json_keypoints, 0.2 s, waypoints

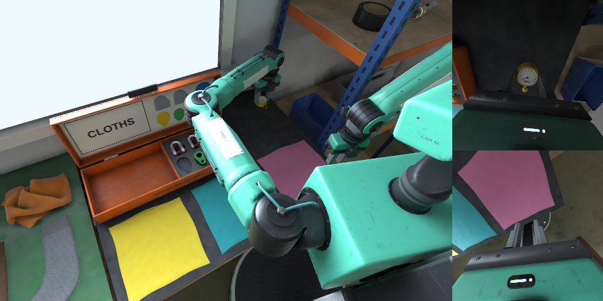R 300 -68 168, 0 0 -100, -1 -100 0, 27. L 693 63 103, 1 0 -100, 29 -96 0, 47. Base. Camera -92 422 842, 58 -16 -80, -19 -98 6
{"right": {"points": [300.5, -68.5, 287.7, 300.2, -44.4, 167.8, 299.9, -91.4, 167.6]}, "left": {"points": [691.6, 62.6, 223.1, 702.8, 30.9, 103.2, 683.2, 94.8, 103.1]}, "base": [0.0, 0.0, 0.000]}

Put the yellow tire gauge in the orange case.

{"right": {"points": [300.2, -67.9, 287.4, 300.1, -44.9, 167.4, 300.1, -91.1, 167.4]}, "left": {"points": [654.8, 89.7, 231.2, 664.0, 60.8, 111.3, 646.5, 118.9, 111.2]}, "base": [0.5, -0.1, -0.001]}
